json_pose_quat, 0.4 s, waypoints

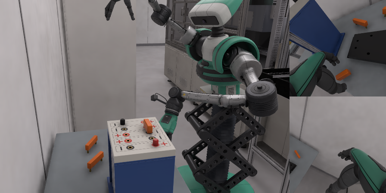R 544 -18 553, 0 0 -100, 100 0 0, 96, tips 15 -12 123, 21 106 124, 4 106 125, -13 107 122, -28 104 102. L 410 335 62, 0 0 -100, -65 -76 0, 63, tips 15 -9 125, 24 -87 125, 6 -88 125, -10 -40 66, -22 -39 59. Base. Camera 622 1217 607, -15 -93 -34, -99 15 1
{"right": {"position": [0.544, -0.018, 0.553], "rotation": [0.000, -0.707, -0.707, 0.001], "gripper": 0.096, "thumb": [0.015, -0.012, 0.123], "index": [0.021, 0.106, 0.124], "middle": [0.004, 0.106, 0.125], "ring": [-0.013, 0.107, 0.122], "little": [-0.028, 0.104, 0.102]}, "left": {"position": [0.410, 0.335, 0.062], "rotation": [0.001, 0.938, -0.346, 0.000], "gripper": 0.063, "thumb": [0.015, -0.009, 0.125], "index": [0.024, -0.087, 0.125], "middle": [0.006, -0.088, 0.125], "ring": [-0.010, -0.040, 0.066], "little": [-0.022, -0.039, 0.059]}, "base": [0.000, 0.000, 0.000]}

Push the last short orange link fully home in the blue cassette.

{"left": {"position": [0.410, 0.335, 0.040], "gripper": 0.042, "thumb": [0.015, -0.018, 0.125], "index": [0.024, -0.079, 0.126], "middle": [0.006, -0.079, 0.125], "little": [-0.021, -0.040, 0.059]}}
